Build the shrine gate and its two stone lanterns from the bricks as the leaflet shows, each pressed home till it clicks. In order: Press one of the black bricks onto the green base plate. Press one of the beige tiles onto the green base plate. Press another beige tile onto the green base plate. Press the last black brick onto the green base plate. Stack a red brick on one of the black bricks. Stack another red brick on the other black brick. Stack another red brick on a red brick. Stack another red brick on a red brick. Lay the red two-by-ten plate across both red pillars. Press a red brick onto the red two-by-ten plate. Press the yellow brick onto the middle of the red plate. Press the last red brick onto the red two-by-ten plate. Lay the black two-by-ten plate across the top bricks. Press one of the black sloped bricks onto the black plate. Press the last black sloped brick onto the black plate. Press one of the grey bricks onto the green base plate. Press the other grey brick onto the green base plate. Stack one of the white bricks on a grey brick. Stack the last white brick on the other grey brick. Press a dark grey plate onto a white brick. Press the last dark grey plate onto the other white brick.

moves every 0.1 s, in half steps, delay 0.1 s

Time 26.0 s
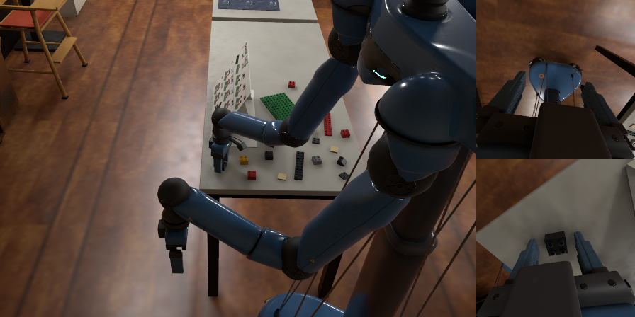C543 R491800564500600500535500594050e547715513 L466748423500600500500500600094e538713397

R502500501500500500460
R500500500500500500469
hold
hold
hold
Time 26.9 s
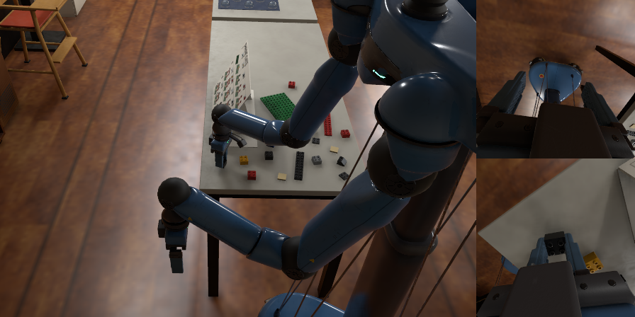C543 R491796564500600501535500594030e548715513 L466748423500600500500500600094e538713397

R498430499
R500432500
R500440500
R499450502
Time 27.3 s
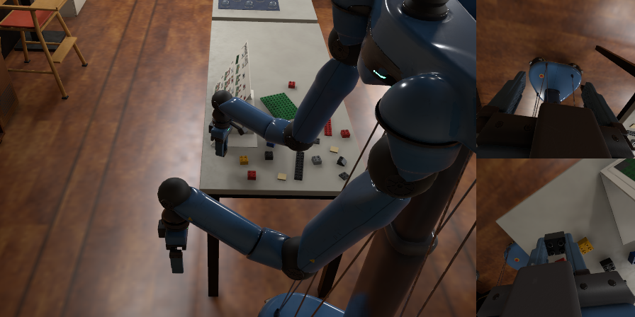C543 R491780564500600501535499594030e551716510 L466748423500600500500500600094e538713397

R499464502
R500474500
R500486500
R500496500
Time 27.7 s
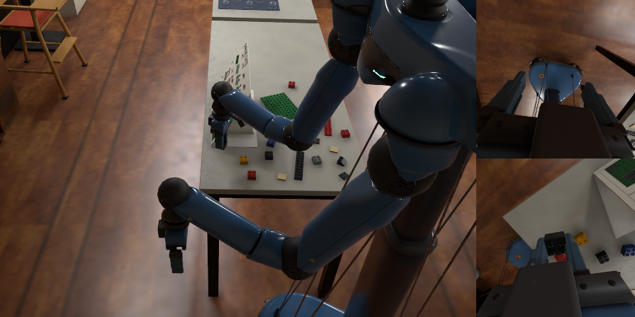C543 R491773564500600501535500594030e551716510 L466748423500600500500500600094e538713397

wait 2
B498500500
B493500500
B486500500
B479500500
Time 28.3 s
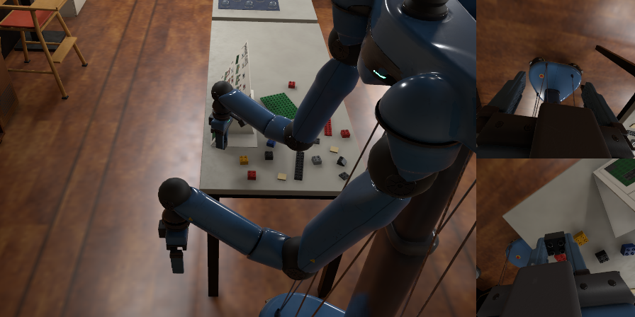C543 R491773564500600500535499594030e552716510 L467749423500600500500500600094e539713397

B472500500
B466500500
B460500500
B454500501
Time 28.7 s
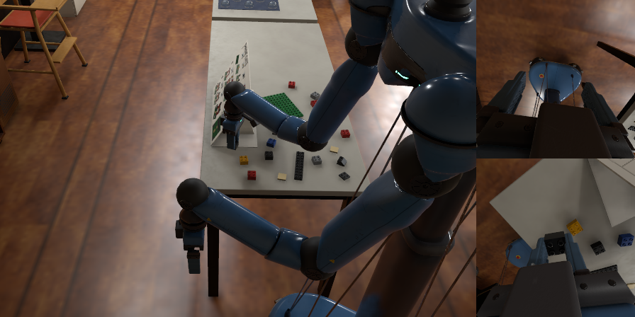C543 R504773564500600500535500594030e564716510 L479748423500600500500500600094e551713397

B449500501
B445500500
B441500500
B437500500
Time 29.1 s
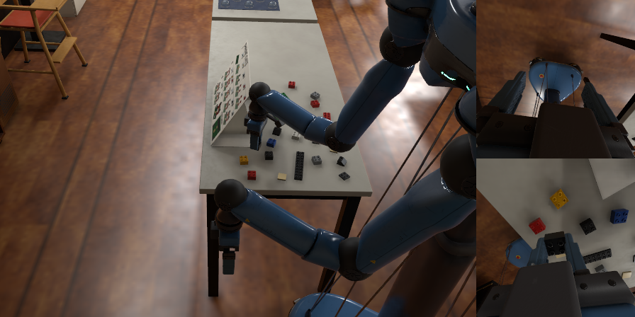C543 R526773564500600500535499594030e586716510 L501748423500600500499500600094e574713397

B434500500
R503498500 B432500501
B430500501
B430500500
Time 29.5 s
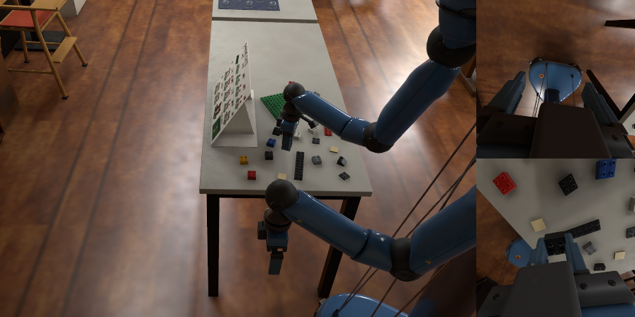C543 R555773564500600500535500594030e615716511 L531748423500600500499500600094e603713397

B431500500
B432500500
B433500500
B435500501
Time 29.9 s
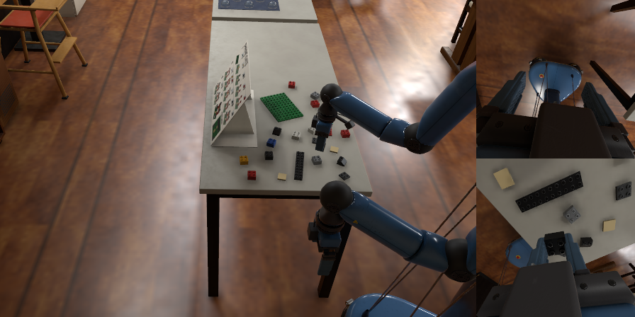C543 R587773564500600500535500594030e647716511 L563748423500600500499500600094e635713397

B439500501
B443500500
B447500500
B452500500
